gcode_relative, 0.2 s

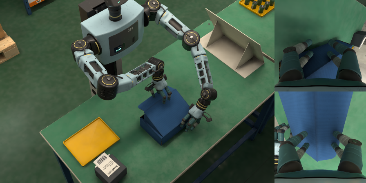R 400 14 951, 24 0 -97, -97 -2 -24, 63, tips 18 -40 131, 19 40 131, -19 40 131, -19 -40 131. L 592 33 854, 0 -61 -79, 1 -79 61, 39, tips 18 28 131, 19 -28 131, -19 -28 131, -19 28 131. Base. Camera 1193 -817 2500, -46 39 -80, 65 76 -1

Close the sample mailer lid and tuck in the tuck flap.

T1 G91 G1 X4.3 Y0.2 Z-11.7 A-0.2 B4.2 C0.0 S103.4
T1 M100 (thumb) 0.0 -23.8 0.0
T1 M100 (index) 0.0 28.2 -2.0
T1 M100 (middle) 0.0 22.5 -0.4
T1 M100 (ring) 0.0 -23.3 0.0
T2 G91 G1 X0.0 Y0.0 Z0.0 A0.0 B0.0 C0.0 S39.2
